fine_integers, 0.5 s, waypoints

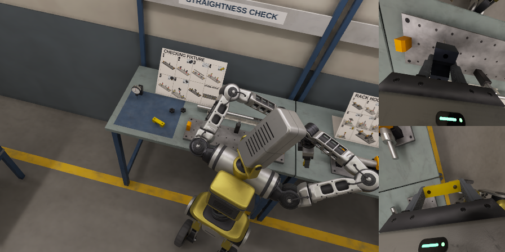R 326 -242 214, 9 -32 -94, -96 -27 0, 80. L 416 -29 114, 0 0 -100, -30 95 0, 40. Base. Camera -634 -30 1348, 56 26 -79, 52 -85 8
32592,-24179,21421,23179,-17556,4024,7967,41560,-2902,11388,-4760,31050,-73,3993,0,0,0

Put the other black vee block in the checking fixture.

32541,-24168,21468,23132,-17516,4087,6947,41509,-2932,10643,-4547,31067,33,102,-7,1,0
